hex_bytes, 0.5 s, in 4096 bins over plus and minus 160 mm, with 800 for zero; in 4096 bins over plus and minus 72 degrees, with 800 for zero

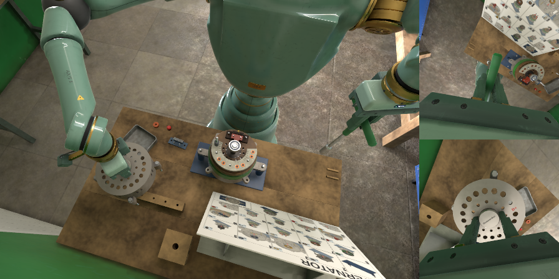R -239 627 202, 0 100 0, -57 0 82, 45. L 317 442 238, 0 100 0, -100 0 -7, 14. Base. Camera 1574, 0 91 41, 100 0 0

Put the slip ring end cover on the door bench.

B89984A5680D80487CAFE800800800800800800FFF800800800
